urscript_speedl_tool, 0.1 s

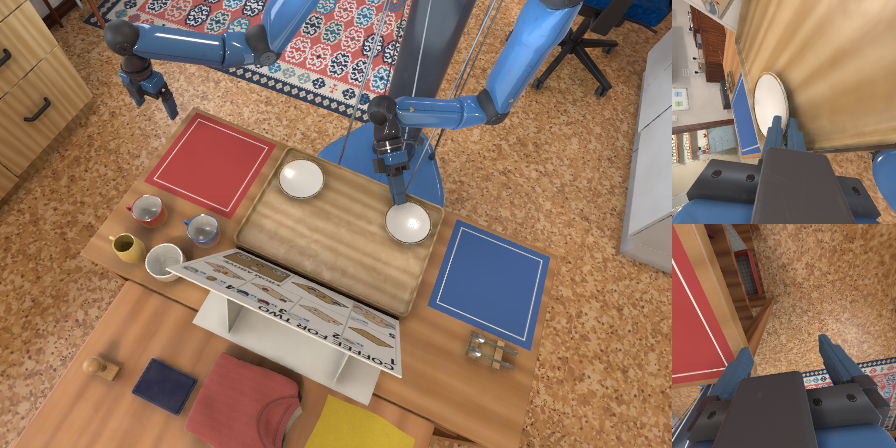R -424 898 747, 0 100 -1, -92 0 39, 94. L 225 900 489, 26 57 -78, -18 82 54, 9. Base. Camera 926, 6 91 42, 100 -7 0

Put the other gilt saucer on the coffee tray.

speedl(in_tool([0.038, -0.037, -0.022, 0.04, 0.16, -0.24]), a=5) # right
rq_move(0) # right
speedl(in_tool([0.001, 0.005, -0.026, 0.00, 0.00, 0.00]), a=5) # left
rq_move(228) # left
set_base([0.000, 0.000, 0.00])
